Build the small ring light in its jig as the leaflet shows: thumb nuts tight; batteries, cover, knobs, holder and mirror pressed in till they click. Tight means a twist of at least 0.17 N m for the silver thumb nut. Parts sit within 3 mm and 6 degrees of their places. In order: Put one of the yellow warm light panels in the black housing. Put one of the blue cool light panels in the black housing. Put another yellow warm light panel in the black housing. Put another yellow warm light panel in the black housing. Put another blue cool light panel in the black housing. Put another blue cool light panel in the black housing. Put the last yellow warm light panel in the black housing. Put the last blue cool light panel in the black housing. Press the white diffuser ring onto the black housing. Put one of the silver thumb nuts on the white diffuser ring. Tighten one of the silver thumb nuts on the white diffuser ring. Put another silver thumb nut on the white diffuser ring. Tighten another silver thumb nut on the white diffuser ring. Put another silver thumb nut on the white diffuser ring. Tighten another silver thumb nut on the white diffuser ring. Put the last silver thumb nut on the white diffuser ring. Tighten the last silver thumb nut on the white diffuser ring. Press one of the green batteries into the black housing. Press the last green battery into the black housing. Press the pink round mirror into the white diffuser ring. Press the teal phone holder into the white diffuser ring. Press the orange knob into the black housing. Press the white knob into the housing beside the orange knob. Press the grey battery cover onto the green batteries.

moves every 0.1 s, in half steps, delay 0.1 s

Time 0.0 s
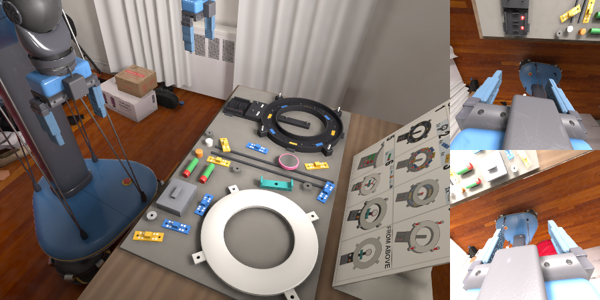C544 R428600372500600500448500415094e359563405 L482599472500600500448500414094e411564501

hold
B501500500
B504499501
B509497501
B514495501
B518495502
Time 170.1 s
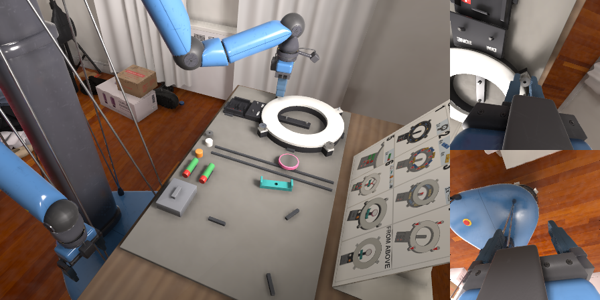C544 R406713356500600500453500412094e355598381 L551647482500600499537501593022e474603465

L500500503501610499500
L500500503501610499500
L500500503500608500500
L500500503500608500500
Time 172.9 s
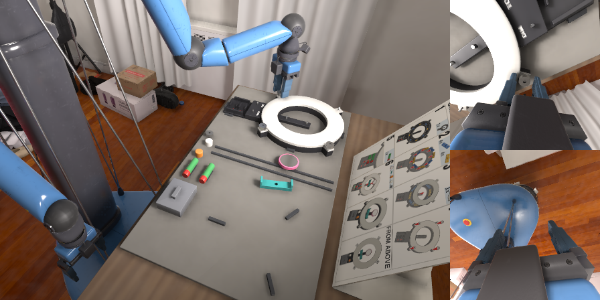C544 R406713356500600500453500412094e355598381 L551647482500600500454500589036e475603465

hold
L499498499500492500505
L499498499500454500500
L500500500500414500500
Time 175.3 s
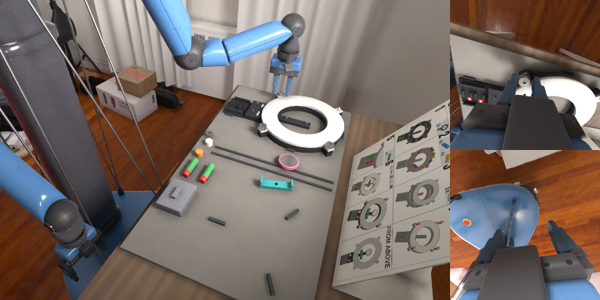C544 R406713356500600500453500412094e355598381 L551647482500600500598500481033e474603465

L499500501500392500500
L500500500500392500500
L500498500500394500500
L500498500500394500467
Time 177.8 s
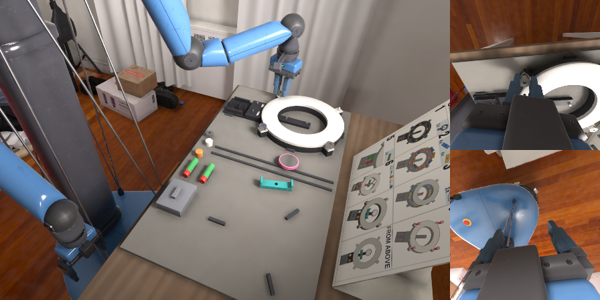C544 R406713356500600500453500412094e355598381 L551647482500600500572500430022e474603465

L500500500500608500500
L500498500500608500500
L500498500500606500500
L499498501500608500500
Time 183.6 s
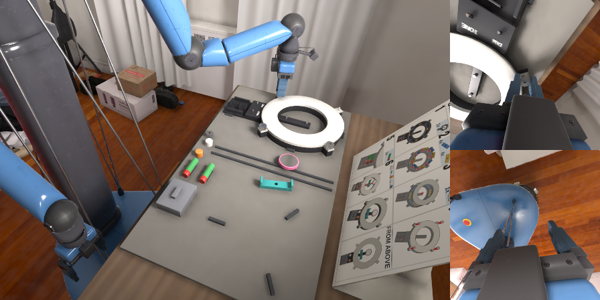C544 R406713356500600500453500412094e355598381 L551647482500600500518500598021e474603465

L501500501500608500500
L500500500500608500500
L500500500499608499500
L500498500499608499500
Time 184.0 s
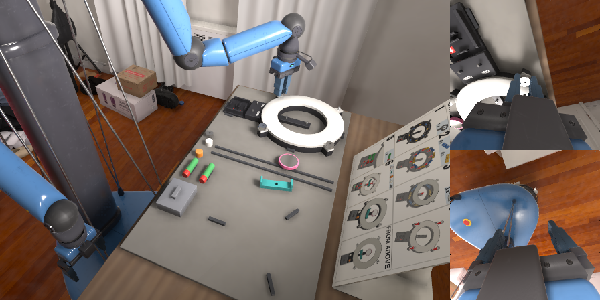C544 R406713356500600500453500412094e355598381 L551647482500600500579500562021e475603465

L501498501500608500500
L501498501500608500500
L500498500500606500500
L500498500500608500500
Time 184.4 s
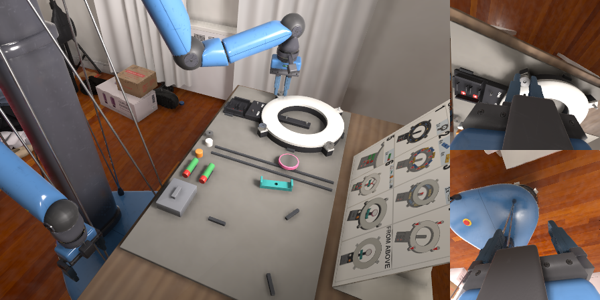C544 R406713356500600500453500412094e355598381 L551647482500600500597500474021e474603465

L500498500500608500500
L501498501500608500500
L501498501500608500500
L501498501500608500500
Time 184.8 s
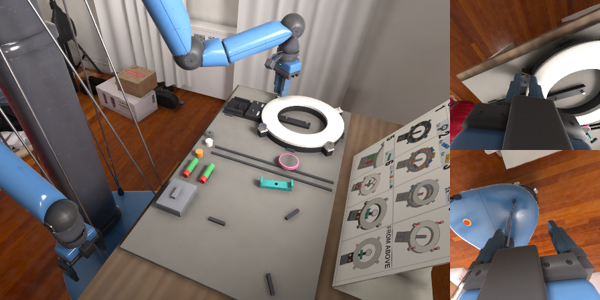C544 R406713356500600500453500412094e355598381 L551647482500600500556500417021e474603465

L500498500500608500500
L500498500500608500500
L500498500500608500500
L499498501500608500500
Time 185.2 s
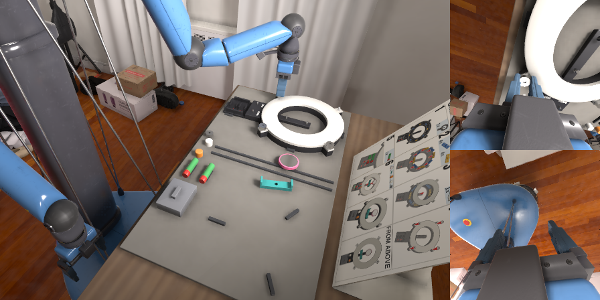C544 R406713356500600500453500412094e355598381 L551647482500600500467500406021e474603465

L500498503500608500500
L500498503500608500500
L500500500500610500500
L500500500500610500500
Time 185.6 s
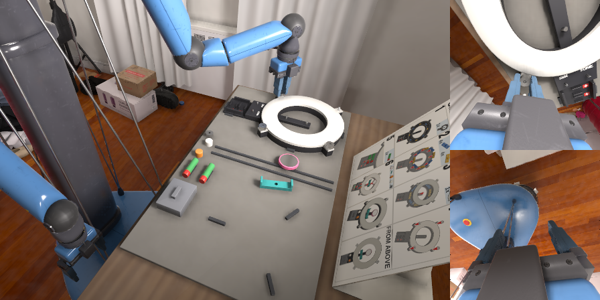C544 R406713356500600500453500412094e355598381 L551647482500600500409500459021e475603465

L500500500500604500500
L500500500500568500500
hold
hold
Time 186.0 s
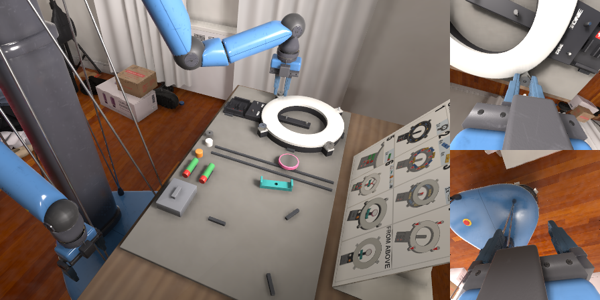C544 R406713356500600500453500412094e355598381 L551647482500600500403500522023e475603465

hold
L500500500499548499500
L500500500499594499500
L500500500500610500500
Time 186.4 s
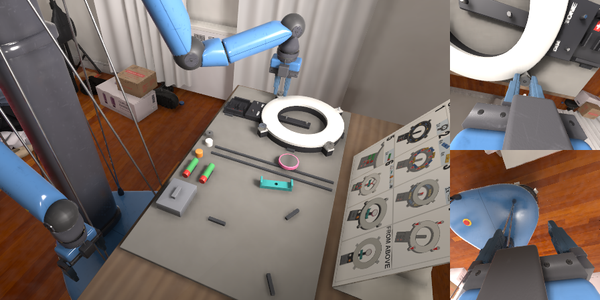C544 R406713356500600500453500412094e355598381 L551647482500600500409500541023e474603465

L500500500500602500500
L499500499500566500500
L500500500500526500500
hold
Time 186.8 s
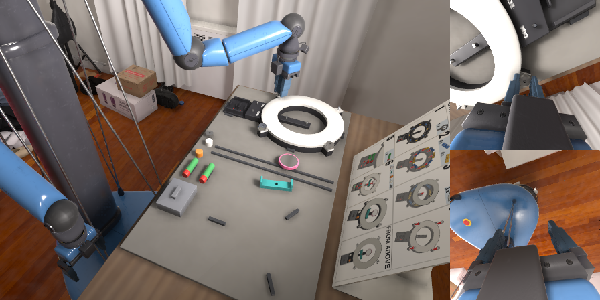C544 R406713356500600500453500412094e355598381 L551647482500600500453500588023e474603465

hold
L500500500500502500515
L500500500500502500510
hold
hold
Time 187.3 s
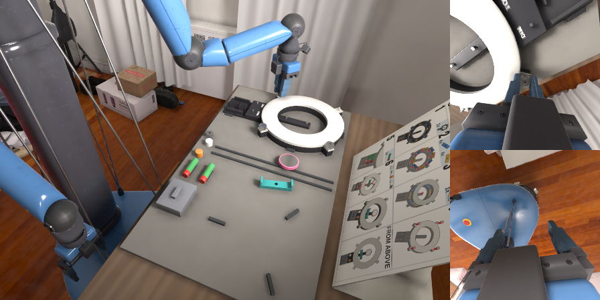C544 R406713356500600500453500412094e355598381 L551647482500600500456500590023e474603465

hold
hold
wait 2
L499490501
L497478500500496500500
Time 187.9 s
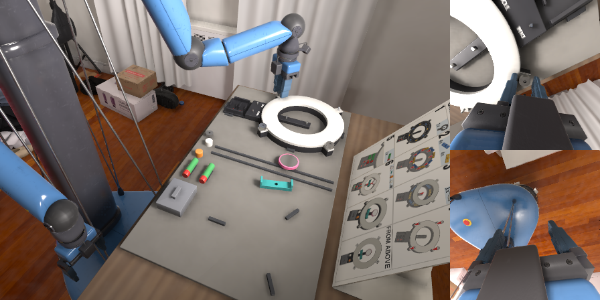C544 R406713356500600500453500412094e355598381 L551647482500600500457500590033e474603465

L493464493500484500500
L480458483500466500503
L457472464500440494500
L437488447500420492500
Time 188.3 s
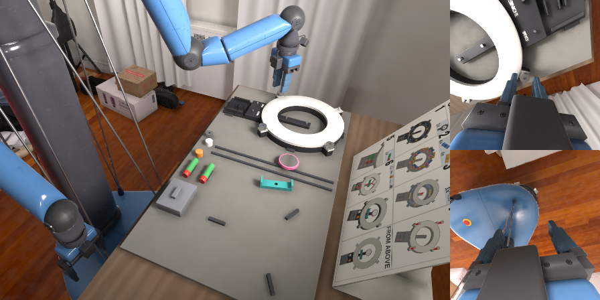C544 R406713356500600500453500412094e355598381 L549640480500600500445500583033e474603464

L424496440499410493500
L419500439494404494495
L422502439493404496500
L426502438493404498500
